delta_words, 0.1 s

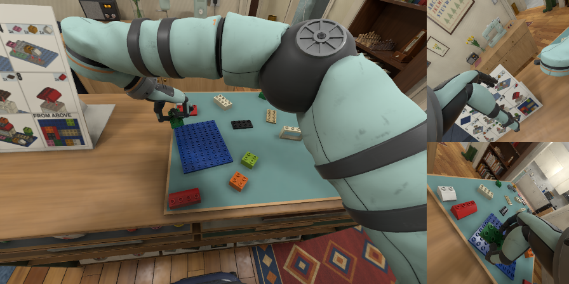R -80 278 301, 1 100 0, 95 -1 31, 13, tips 14 20 91, 14 56 92, 5 36 61. L -322 16 209, 1 100 0, 14 0 -99, 81, tips 13 10 103, 18 -89 104, 3 -90 105. Base. Head -9 32. Camera 346, 5 77 64, 100 -6 0

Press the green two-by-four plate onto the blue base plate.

R right 9 down 1 away 3 tipleft 1 close 1t500500500i500499499m500500500 L right 12 up 2 away 4 tipleft 1 B500504501
